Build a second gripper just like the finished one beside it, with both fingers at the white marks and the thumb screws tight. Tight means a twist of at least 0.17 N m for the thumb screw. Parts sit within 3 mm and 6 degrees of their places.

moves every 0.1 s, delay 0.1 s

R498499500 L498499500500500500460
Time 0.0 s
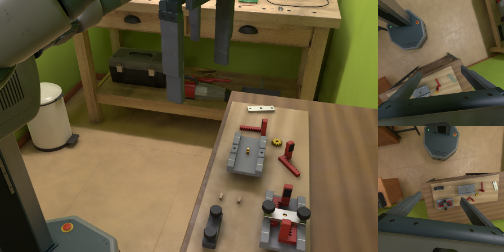C536 R500570369500600500552500586128e435539327 L508593479500600500552500585128e479564548

L500500498500500500460
L502502496500499500460
L506506491500498500460
L511511486500496500460
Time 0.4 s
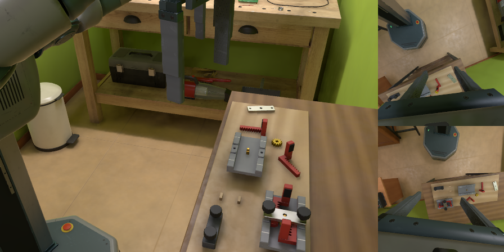C536 R500570370500600500552500586128e435539328 L509594477500600500551500586056e479564547

L517515480500495500486
L522519475500493499500
L525522472500492499500
L526523470500492499500
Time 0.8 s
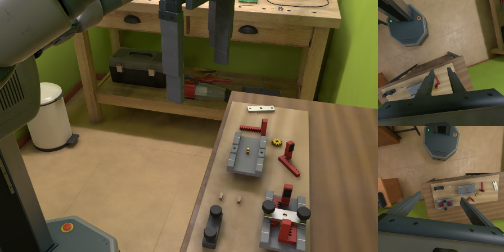C536 R500570370500600500552500586128e435539328 L516600470500600500545500589042e484562542

L527523469500492499500
L527523469500492499500e519493475
L528524469500492499500
L527524469499492499500
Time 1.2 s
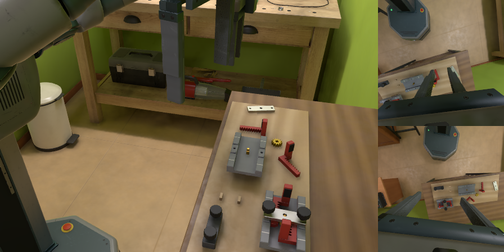C536 R500570370500600500552500586128e435539328 L526608460500600501536499593042e490560534

L527524470499492499500
L526523470499492499500
L524521473500493499500
L520518477500494499500e514498475
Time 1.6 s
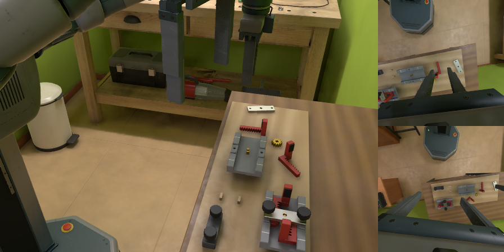C536 R500570370500600500552500586128e435539328 L535617450500600501527499596042e497559525

L514513482500496499500
L508508488499497499500
L504504493
hold
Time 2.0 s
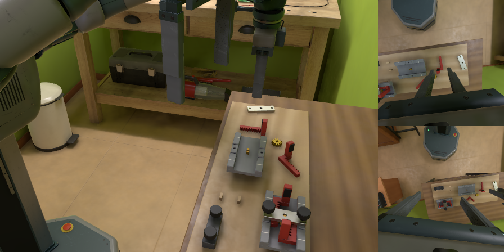C536 R500570369500600500552500586128e435539328 L539621445500600500524500597042e499559520

hold
hold
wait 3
L497498499
L497497499
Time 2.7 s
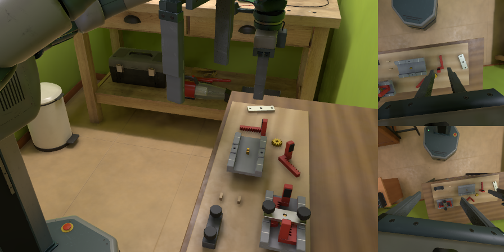C536 R500570370500600500552500586128e435539328 L539621445500600500523500597042e499559520

hold
hold
hold
L501502497500499500500
L504506494500497500500
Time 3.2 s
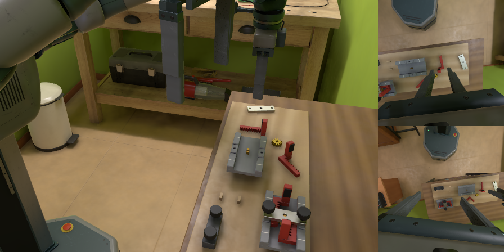C536 R500570370500600500552500586128e435539328 L539620445500600500523500597042e499559520

L510513488501495500500
L514519483501494500500
L517523479500493500500
L518525478500493499500
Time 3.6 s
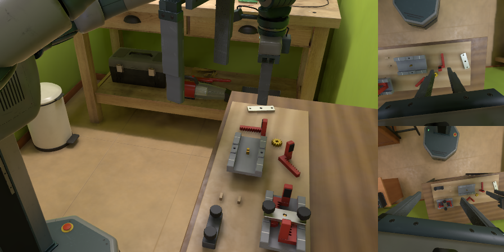C536 R500570370500600500552500586128e435539328 L543625441500600501518499598042e503560514

L519525479500493499500
L519524480500493499500
L515519484500494499500
L510513488
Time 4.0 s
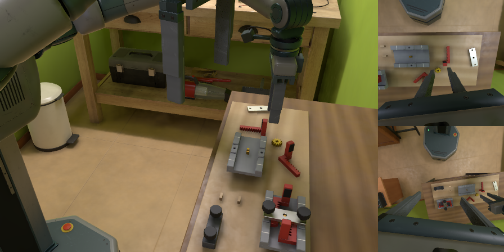C536 R500570370500600500552500586128e435539328 L550634434500600501510499600042e507563505

L505506493499498499500
hold
hold
L499499500
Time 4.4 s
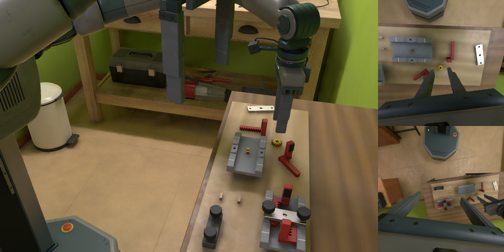C536 R500570370500600500552500586128e435539328 L552637431500600500507500600042e507564504

hold
hold
L499502500e501498496
L499505500
L499511499
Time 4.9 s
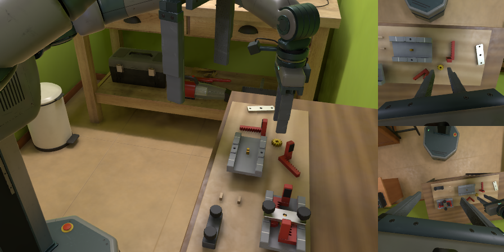C536 R500570370500600500552500586128e435539328 L552637431500600500507500600042e507564504

L499516499
L499520499
L499521499
L499521499
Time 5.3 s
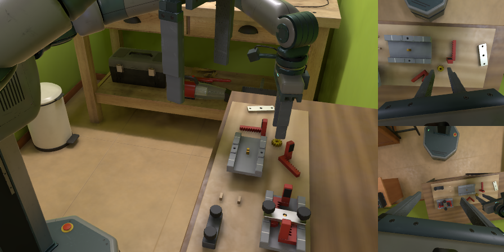C536 R500570370500600500552500586128e435539328 L552643431500600500507500600042e508566503

L498520499
L499516500
L499512500
hold
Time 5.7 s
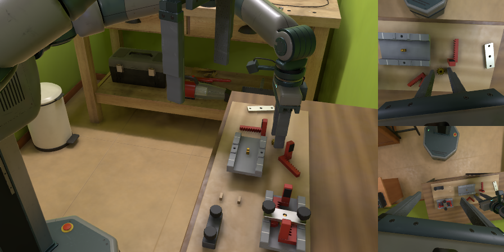C536 R500570370500600500552500586128e435539328 L552650431500600500507500600042e508569503

hold
hold
hold
L498499499500500500492
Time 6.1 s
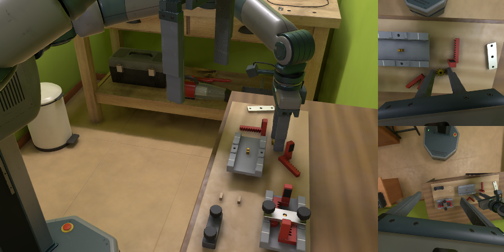C536 R500570370500600500552500586128e435539328 L552651431500600500507500600042e508570503

hold
L498499499500501500492
L499498500
L499498500500500500492
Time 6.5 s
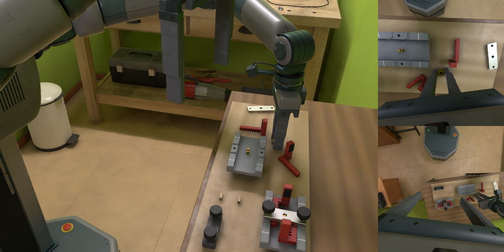C536 R500570370500600500552500586128e435539328 L552651431500600500508500600026e508570503

hold
L499498500500500500492
hold
hold
L498499500
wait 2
L499494500
L499489499
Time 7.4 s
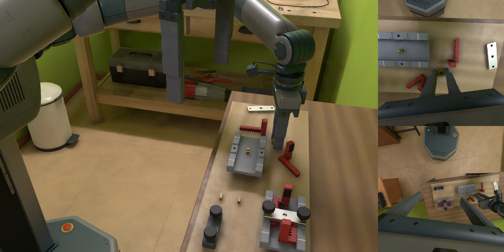C536 R500570370500600500552500586128e435539328 L552651431500600500508500600026e508570503

L499479499
L499471498500501500500e500487496
L497466497500504500500
L493467494501506500500
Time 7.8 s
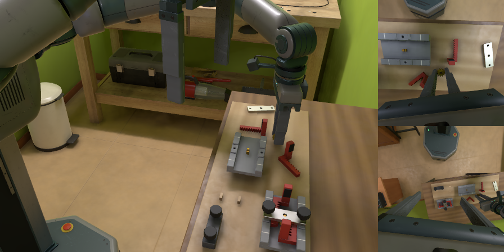C536 R500570370500600500552500586128e435539328 L552645431500600500508500600026e508566503

L484471487501510500500
L475475480501513500500
L469482474500516500500
L465489471500516500500e503492485
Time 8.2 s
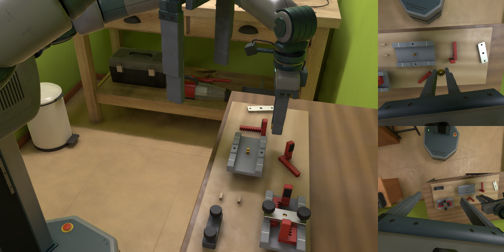C536 R500570370500600500552500586128e435539327 L547635426500600501520499598026e508562501

L465496471500516501500
L466501472500516501500
L470505475500514501500
L474507479500512500500
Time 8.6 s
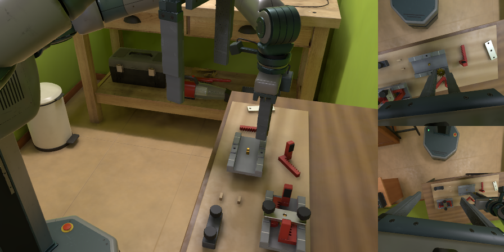C536 R500570370500600500552500586128e435539328 L536634417500600501538499592026e509561496

L481507485500509500500
L487506490499506500500
L492503494
hold
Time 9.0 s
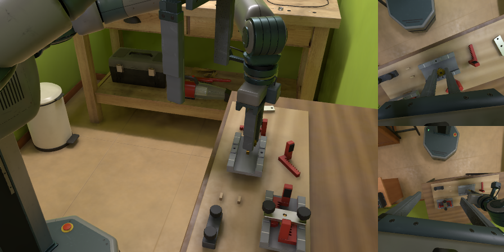C536 R500570370500600500552500586128e435539328 L531637412500600501548499588026e510562494

hold
R498499499
hold
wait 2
L498500501
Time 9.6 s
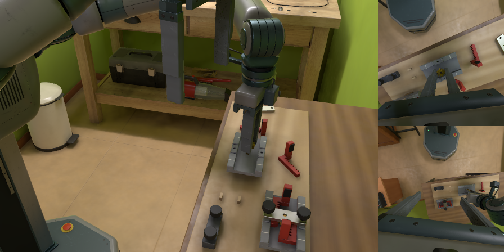C536 R500570369500600500552500586128e435539327 L530637411500600500548500588026e510562494

L498501502
L498502502
L498502501
hold
L498500500
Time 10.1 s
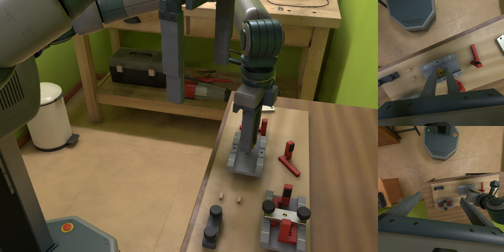C536 R500570369500600500552500586128e435539327 L530638412500600500548500588026e510562494

hold
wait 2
L499500500500501499500
L499502500
L499503500
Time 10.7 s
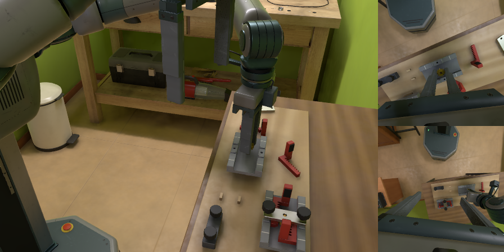C536 R500570369500600500552500586128e435539327 L530638412500600500548500588026e510563494

L498504500
L498504500
L498505500
L498507500
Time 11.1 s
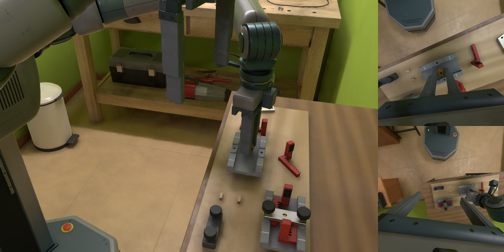C536 R500569369500600500552500586128e435539327 L530640412501600500549500587026e510563494

L499506500
L498505500e501500496
L498506500
hold
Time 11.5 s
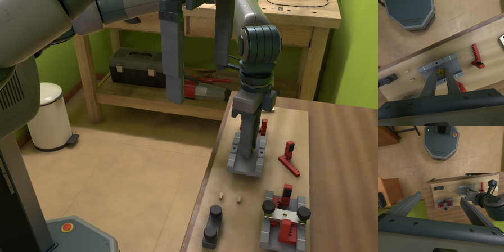C536 R500569369500600500552500586128e435539327 L530641412501600500549500587026e510563494

hold
L498500500
hold
hold
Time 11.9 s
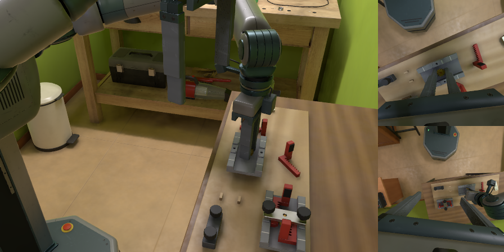C536 R500570369500600500552500586128e435539327 L530643412501600500549500587026e510564494

hold
hold
L498499500501500500514
L498499500500500500507
hold
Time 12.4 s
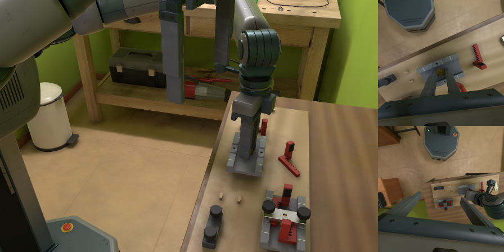C536 R500570369500600500552500586128e435539327 L530643412501600500549499587040e510563494

L499499499500500500500
hold
hold
hold
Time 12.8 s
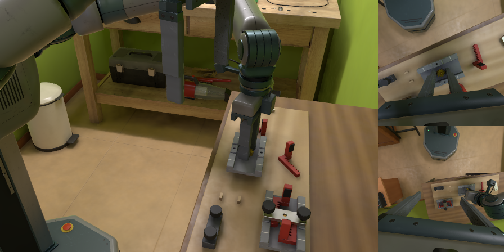C536 R500570369500600500552500586128e435539327 L530643412501600500549500587033e510564494

hold
L499496500
L499492500
L499485501
L499479501500499500500
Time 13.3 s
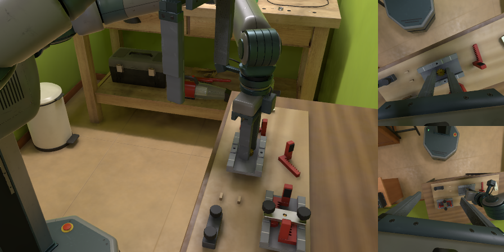C536 R500570369500600500552500586128e435539327 L530642412501600500549500587033e510563494

L500479501500495500500
L502481500500491500500
L507485501500487500500
L512488502500483500500
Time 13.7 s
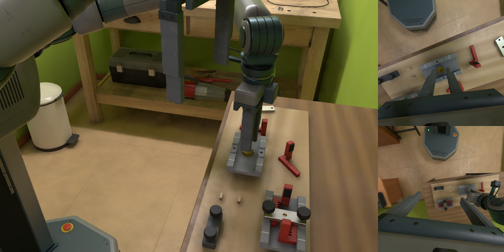C536 R500570369500600500552500586128e435539327 L530635412501600500543500590033e509560494

L518491503500481500500
L521493504500480500500
L523494504500479500500e501497493
L523495504500479499500
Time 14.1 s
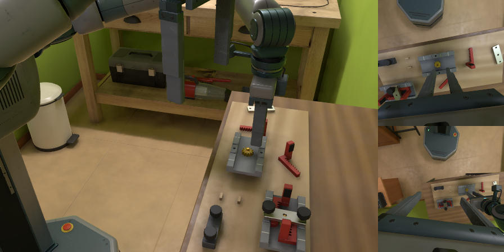C536 R500570369500600500552500586128e435539327 L537633413500600500522500597033e510560494

L522497503500479499500
L520498503500480499500
L519499503500480499500
L518500504500480499500
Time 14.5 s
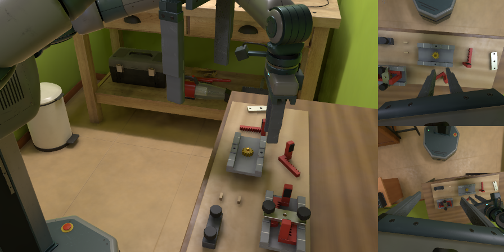C536 R500570369500600500552500586128e435539327 L545632414500600500498500600033e510559492

L518502504500480500500
L517503503500480500500
L516504503500482500500
L514504502500484499500
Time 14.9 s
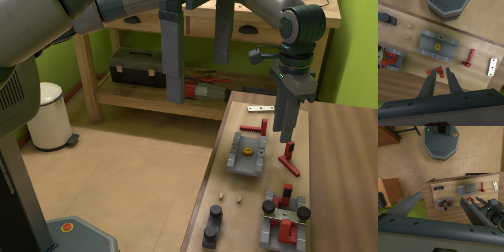C536 R500570369500600500552500586128e435539327 L551633416500600500475500597033e510560490

L511503502500487499500e501501492
L508502501500489499500
L505501501500492499500
L503500500
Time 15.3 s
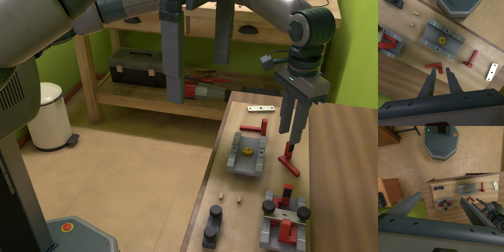C536 R500570369500600500552500586128e435539328 L555635416500600500460500592033e510560489

L501500500500498500500
L500499500
hold
hold
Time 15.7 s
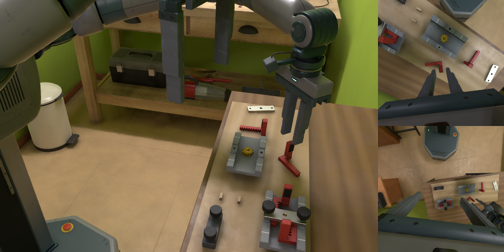C536 R500570369500600500552500586128e435539328 L556635417500600500458500591033e510561489

hold
L498501500
L498504500
L499508500
L499511500500499500500
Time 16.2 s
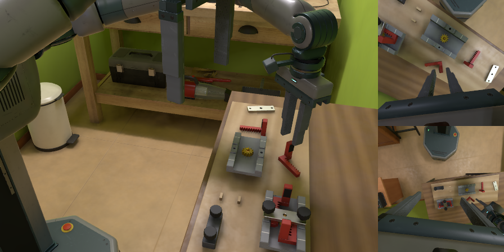C536 R500570369500600500552500586128e435539328 L556636417500600500458500591033e511561489

L499513500
L499514500
L499514500
L499513499
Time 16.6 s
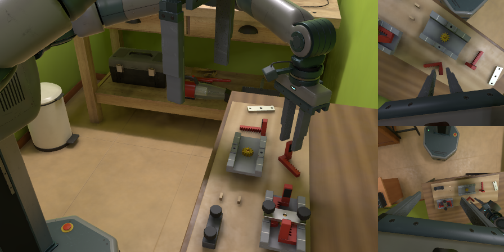C536 R500570369500600500552500586128e435539328 L556641417500600500457500590033e511564489

L499511499
L498507499
hold
hold
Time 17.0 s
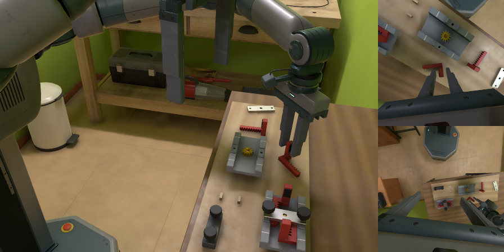C536 R500570369500600500552500586128e435539328 L556644416500600500457500590033e511565488

L499499500
hold
hold
L498499500500500500467
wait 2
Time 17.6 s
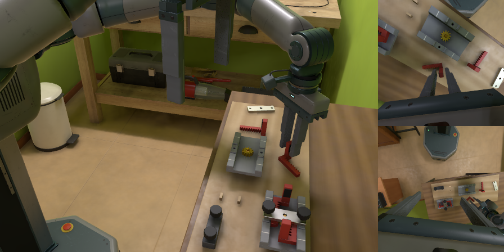C536 R500570369500600500552500586128e435539328 L556645416500600500457500590013e511566489

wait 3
L499495499
L498491499
L498482499
L498475499500501500500e499488496
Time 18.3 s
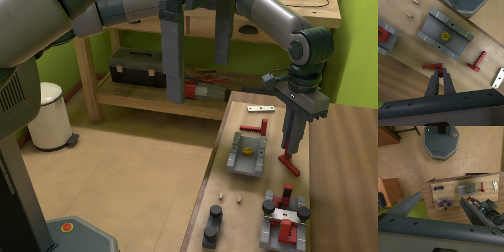C536 R500570369500600500552500586128e435539328 L556643416500600500457500590013e511565489

L499469500500502500500
L498468500500503500500
L496473501501507500500
L491479502501511500500
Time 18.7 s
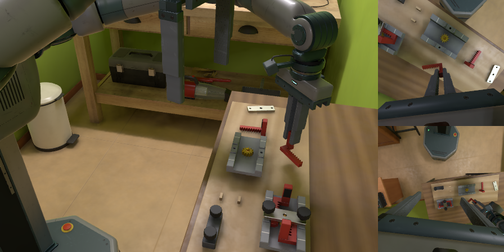C536 R500570369500600500552500586128e435539328 L556634416500600500459500591013e510560489

L483485503500515500500
L476488505500517500500
L472491506500518500500
L470493507500518500500e496497515
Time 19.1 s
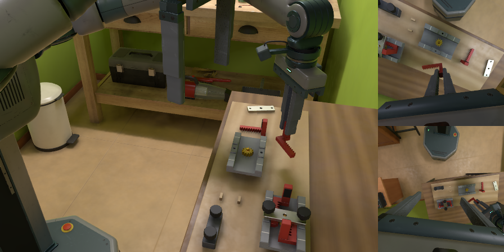C536 R500570369500600500552500586128e435539328 L551629418501600500475500597013e509558493

L472496507500518500500
L474499506500519501500
L476502505500519501500
L477504505501518501500
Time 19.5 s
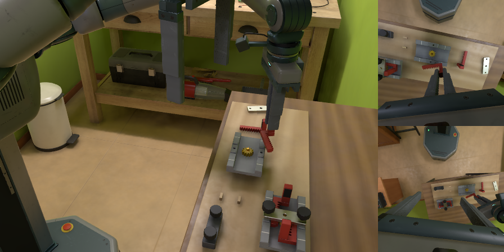C536 R500570369500600500552500586128e435539328 L542628420501600500497500600013e508558499

L479505504501517500500
L481505504500515500500
L484505503500513500500
L487505503500510501500
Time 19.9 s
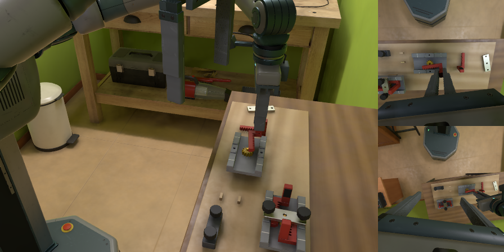C536 R500570369500600500552500586128e435539328 L535630421501600500516499599013e507559502

L490504502500507501500
L494502501500504500500
L496501500
L497500500500501500500
